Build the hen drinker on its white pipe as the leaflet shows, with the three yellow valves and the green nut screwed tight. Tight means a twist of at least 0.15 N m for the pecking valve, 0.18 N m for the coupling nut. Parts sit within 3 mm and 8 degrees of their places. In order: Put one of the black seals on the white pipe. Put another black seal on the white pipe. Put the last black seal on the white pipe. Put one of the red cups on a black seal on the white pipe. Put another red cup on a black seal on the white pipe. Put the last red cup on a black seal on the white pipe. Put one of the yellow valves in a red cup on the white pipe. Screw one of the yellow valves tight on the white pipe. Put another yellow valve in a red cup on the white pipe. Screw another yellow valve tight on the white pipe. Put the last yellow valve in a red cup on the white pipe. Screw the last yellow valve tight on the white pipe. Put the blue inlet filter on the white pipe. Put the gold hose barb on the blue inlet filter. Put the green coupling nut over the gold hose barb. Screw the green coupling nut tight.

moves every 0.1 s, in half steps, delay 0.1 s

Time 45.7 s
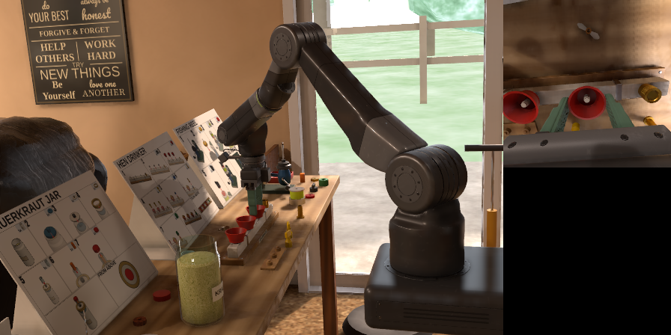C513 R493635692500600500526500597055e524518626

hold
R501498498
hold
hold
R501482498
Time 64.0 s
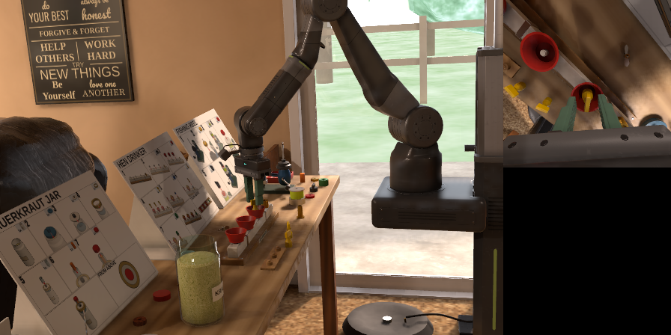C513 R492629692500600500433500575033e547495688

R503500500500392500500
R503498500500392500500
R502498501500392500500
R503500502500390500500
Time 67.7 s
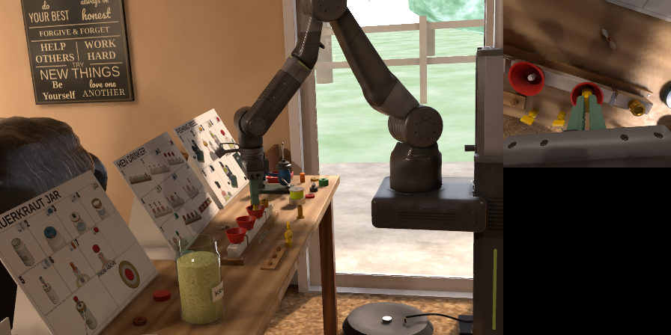C513 R492629692500600500497500600006e546495688

R503498500500608500500
R503498500500608500500
R503498500500608500500
R503498500500610500500
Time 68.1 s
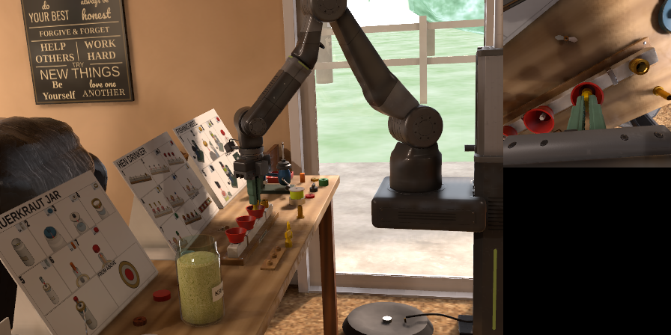C513 R492629692500600500571500570006e546495688

R503498500500610500500
R503498500500608500500
R503498500500608500500
R503496500500608500500
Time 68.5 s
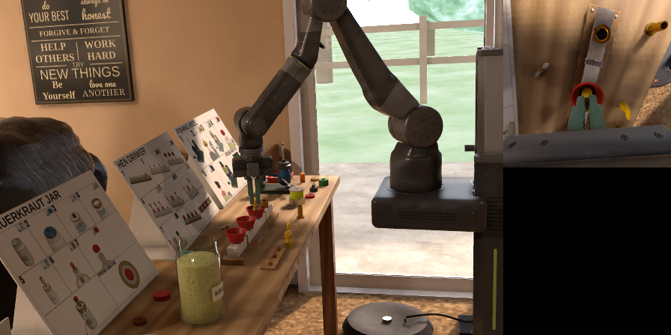C513 R493629692500600500600500494006e546495688

R503496500500608500500
R503496500500608500500
R503496500500600500527
R503496500500562500500
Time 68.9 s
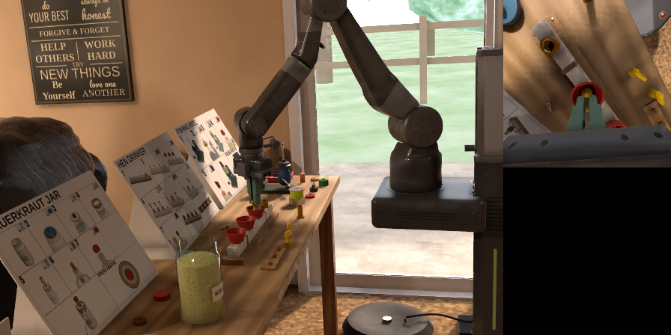C513 R493629692500600500563500422006e546495688

R503496500500522500500
hold
hold
hold
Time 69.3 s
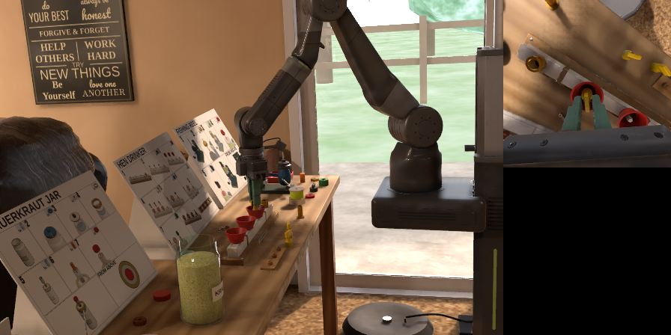C513 R493629692500600500538500408027e547495688

R502500501500492500500
R502500501500454500500
R503498500500412500500
R503498500500394500500
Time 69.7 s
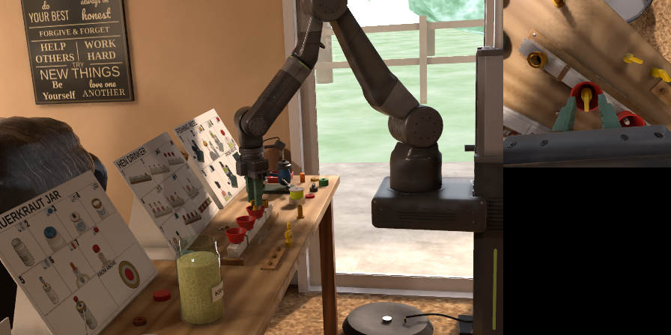C513 R493629692500600500552500415033e547495688

R503498500500392500500
R502498501500392500500
R502498501500392500500
R502498501500392500500
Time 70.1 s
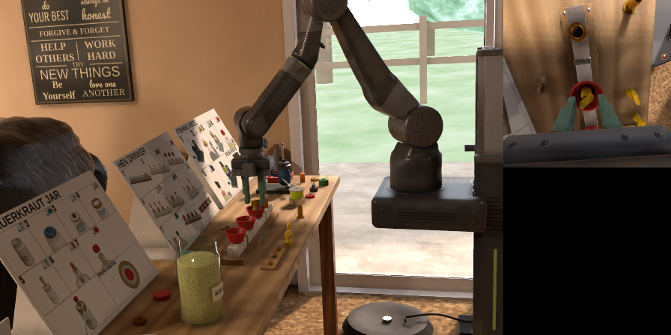C513 R493629692500600500598500480033e547495688

R502498501500392500500
R503498502500392500500
R503498502500392500500
R502500501500392500500
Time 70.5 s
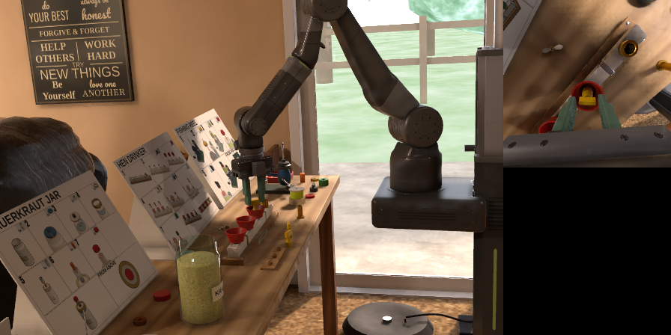C513 R493629692500600500581500559033e547495688

R502500501500392500500
R502498501500392500500
R502498501500390500500
R502498501500390500500
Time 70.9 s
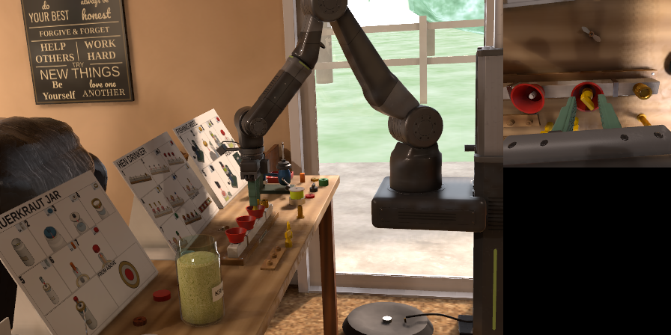C513 R492629692500600500511500599033e547495688

R503498500500392500500
R503498500500392500500
R502498501500392500500
R502500501500392500500
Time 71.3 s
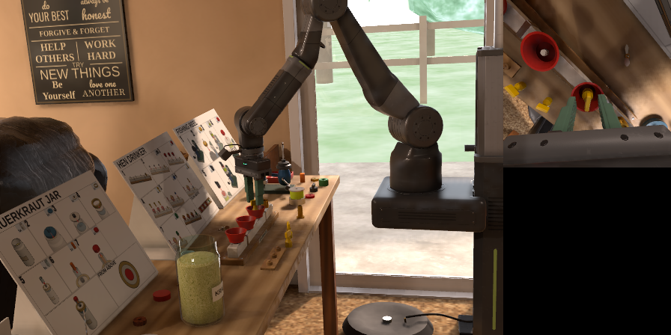C513 R493629691500600500433500574033e547495688

R502500501500392500500
R503498500500392500500
R503498500500392500500
R502498501500392500500
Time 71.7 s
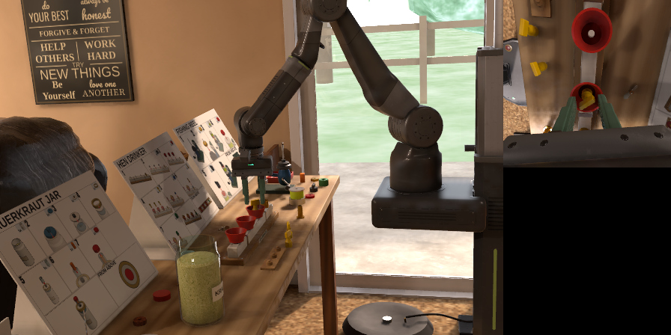C513 R493629691500600500400500501033e546495688

R502498501500392500500
R502498501500392500500
R502498501500390500500
R503500502500392500500
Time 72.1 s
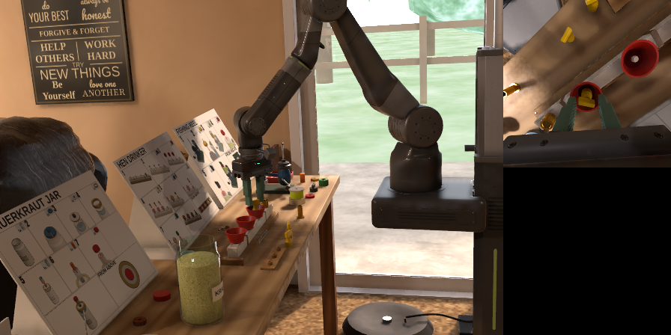C513 R493629692501600500432501427033e546495688

R504500501499400502500
R503498500499438502500
R502498501500480500500
hold
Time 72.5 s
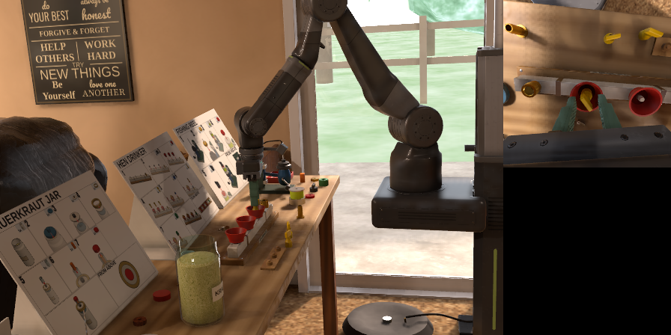C513 R493629692500600500494500400033e547495688

R502498501500500500467
hold
hold
hold
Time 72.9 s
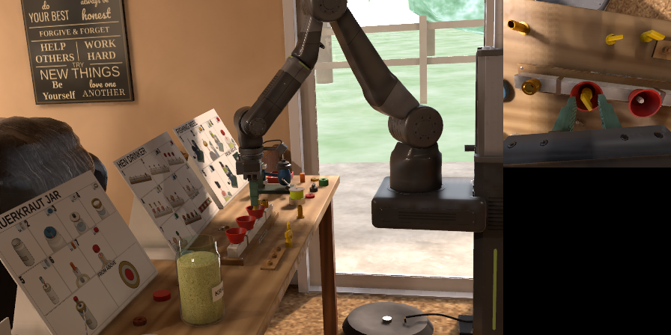C513 R493629692500600501495501400023e546495688

hold
hold
hold
hold
R503500500499546502500
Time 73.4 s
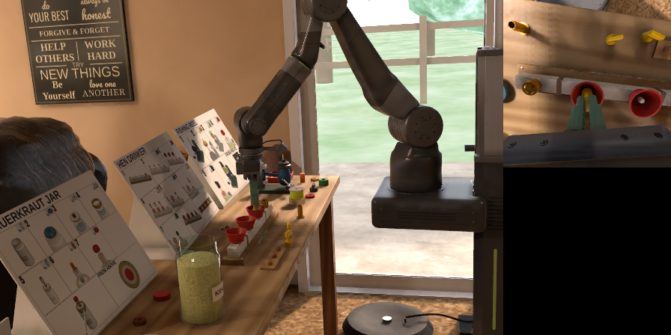C513 R493629692500600501495501400006e546495688

R503500500499592502500
R503498500500608500500
R503498500500608500500
R503498500500608500500
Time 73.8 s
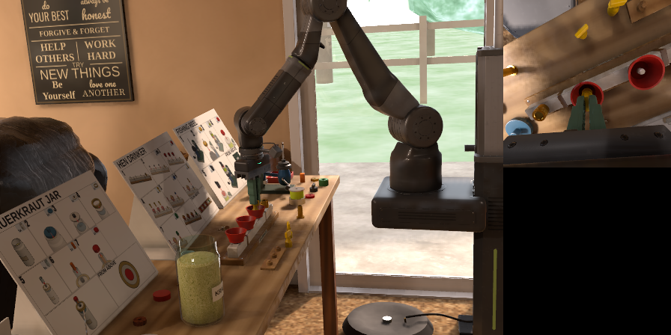C513 R493629692500600500435500424006e546495688

R503498500500608500500
R503498500500608500500
R503498500500608500500
R503498500500610500500
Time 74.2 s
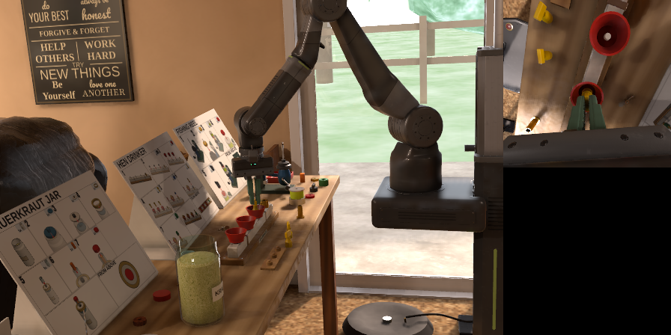C513 R493629692500600500400500497006e546495688

R503498500500610500500
R503498500500608500500
R503498500500608500500
R503498500500608500500
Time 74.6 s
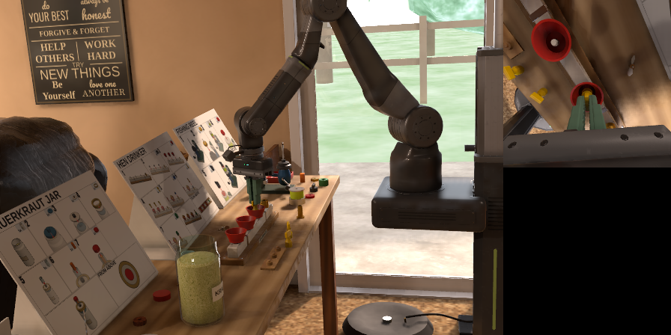C513 R493629692500600500431500572006e546495688

R503498500500608500500
R503498500500608500500
R503498500500608500500
R503496500500610500500
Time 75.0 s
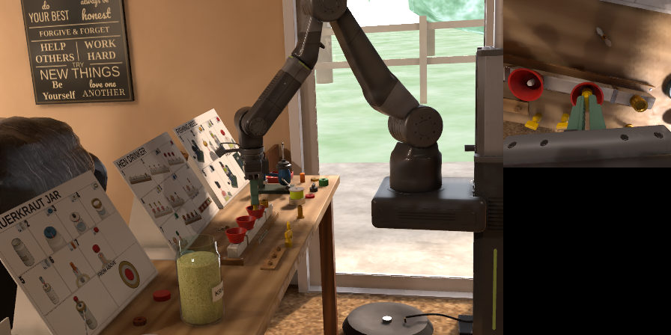C513 R492629692500600500507500600006e547495688

R503496500500610500500
R503496500500608500500
R504496498500608500500
R504496498500608500500
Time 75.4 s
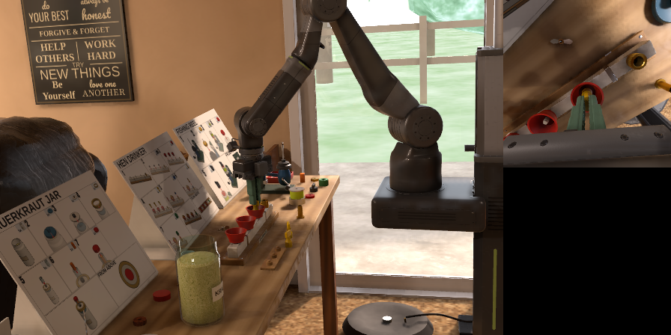C513 R492629692500600500578500562006e546495688

R503496500500608500500
R503496500500608500500
R503496500500610500500
R503496500500610500500
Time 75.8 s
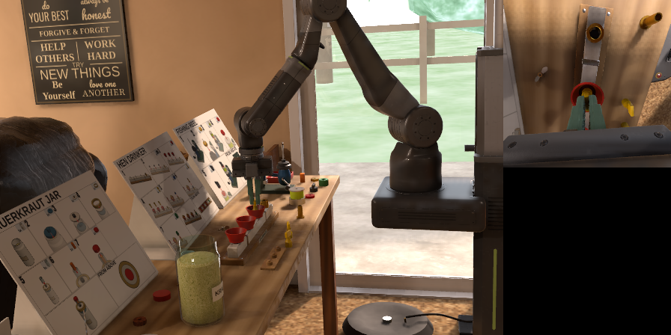C513 R493629692500600500599500484006e546495688

R501496498500608500500
R501496498500608500500
R501496498502600501527
R501496498502562501500
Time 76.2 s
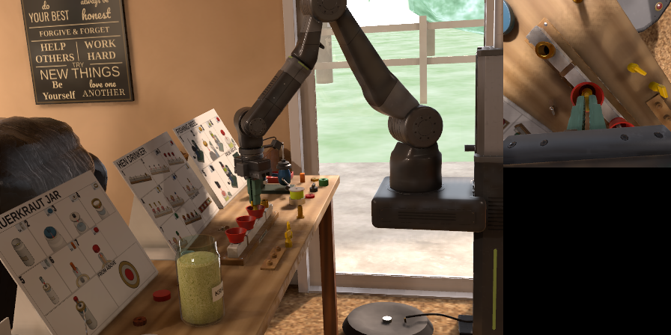C513 R493629692500600500555500416006e546495688

hold
hold
hold
hold
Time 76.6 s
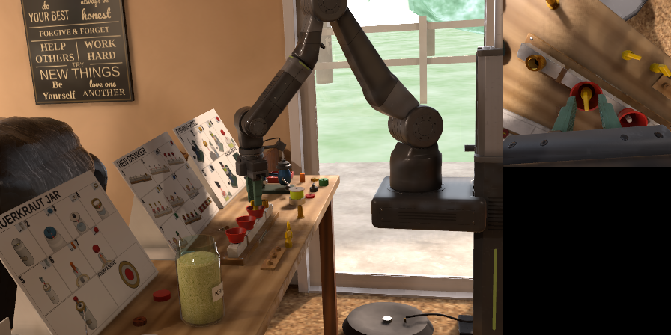C513 R493629692500600501539501408033e547495687

R503498502500492500500
R502498501500456500500
R502498501498416499500
R502498501498396499500
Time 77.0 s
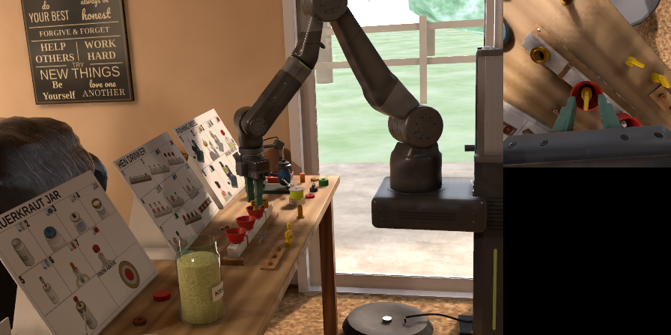C513 R493629692500600501560501420033e547495687

R502498501500392500500
R503498500499392502500
R503498500500392500500
R503498502500392500500
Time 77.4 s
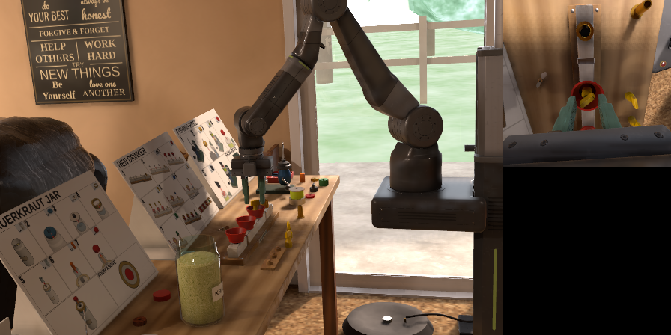C513 R493629692500600500599500489033e547495688

R503500502500390500500
R503500502500392500500
R503500500500392500500
R502498501500392500500
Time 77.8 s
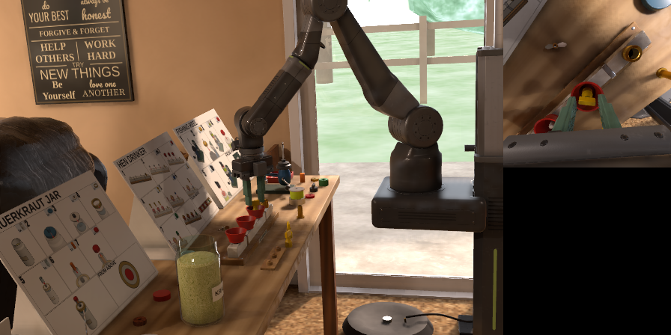C513 R493629692500600500575500567033e547495688

R503498502500392500500
R502498501500392500500
R502498501500400500500
R502498501500440500500
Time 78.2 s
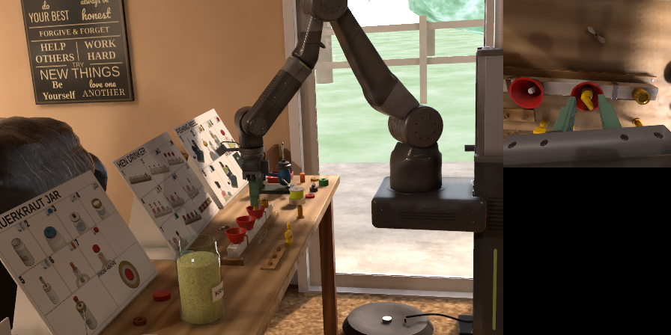C513 R492629692500600500502500600033e547495688

R503498500500480500500
R503498500
R502498501500500500467
hold
hold
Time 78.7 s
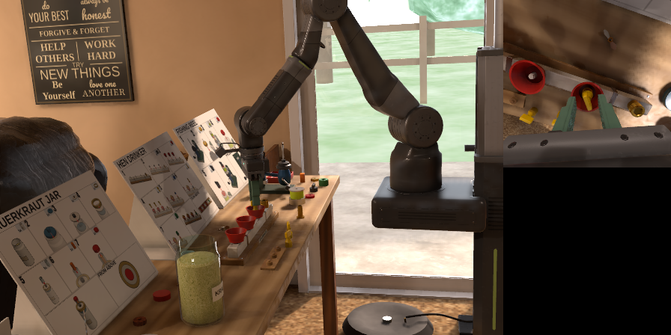C513 R492629692500600500484500599033e547495688

hold
hold
hold
hold
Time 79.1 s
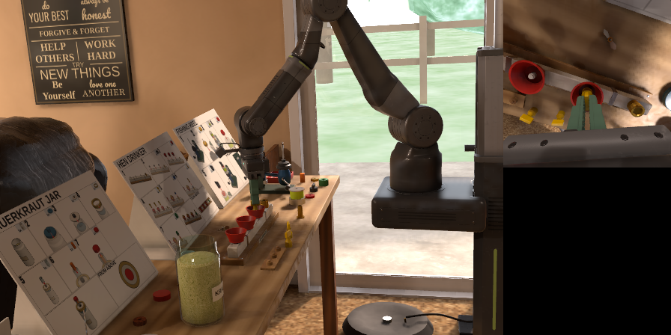C513 R492629692500600500484500599006e547495688

hold
R503498500500506500500
R503498500500542500500
R503498500500580500500
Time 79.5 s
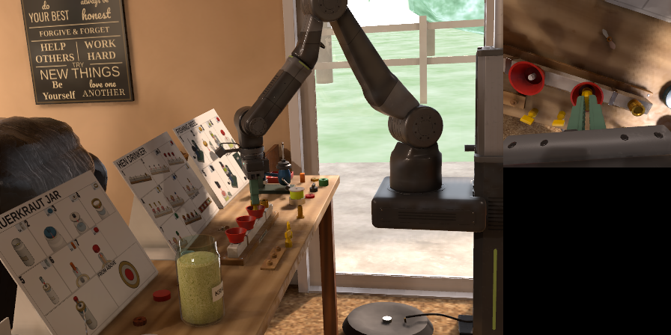C513 R492629692500600500490500600006e547495688

R503498500500598500500
R503498500500604500500
R503498500500608500500
R503498500500610500500
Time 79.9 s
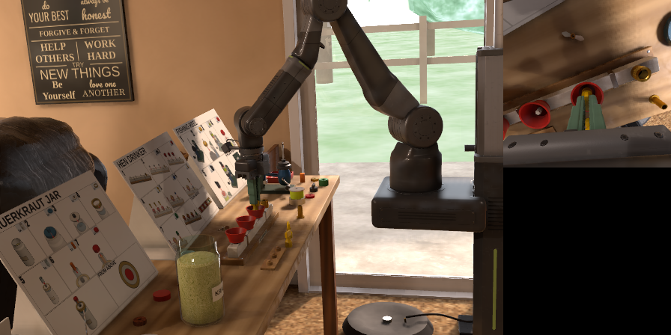C513 R492629692500600500561500579006e547495688

R503498500500608500500
R503498500500606500500
R501498498500604500500
R501498498500594500500
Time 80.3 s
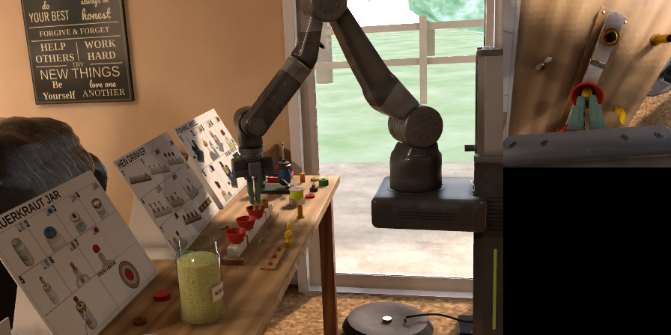C513 R493629692500600500600500509006e546495688

R501498498500556503500
R501498498500520503500
R501498498500506500500
hold
